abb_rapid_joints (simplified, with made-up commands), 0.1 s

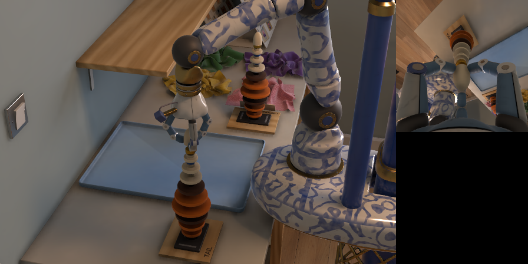R joints -29 5 14 106 -1 69 103, 343 256 318, 0 0 -100, 50 -87 0, 24, tips 0 -21 131, 17 10 132, -18 10 132. Torso joints 520. Base. Camera -99 1492 1184, 27 -80 -54, -95 -32 -1
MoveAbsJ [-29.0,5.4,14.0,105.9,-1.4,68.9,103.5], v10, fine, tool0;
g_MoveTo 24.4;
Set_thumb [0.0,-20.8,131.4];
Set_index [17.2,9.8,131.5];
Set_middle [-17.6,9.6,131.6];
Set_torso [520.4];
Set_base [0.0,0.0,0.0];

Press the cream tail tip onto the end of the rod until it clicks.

MoveAbsJ [-29.1,5.4,14.1,106.1,-1.4,68.6,103.6], v10, fine, tool0;
g_MoveTo 9.4;
Set_thumb [0.0,-14.8,127.7];
Set_index [8.2,4.8,125.5];
Set_middle [-7.8,4.7,125.7];
Set_base [0.2,0.0,0.0];
